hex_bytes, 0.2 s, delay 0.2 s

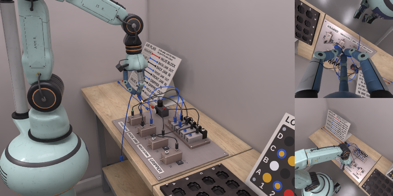R -48 466 1019, 4 100 -9, -44 10 89, 7, tips 0 -15 146, 8 4 147, -9 5 147. Camera 755, -1 44 90, 100 2 0

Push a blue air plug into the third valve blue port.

7E276088873480780CF76800800800800800800800800800
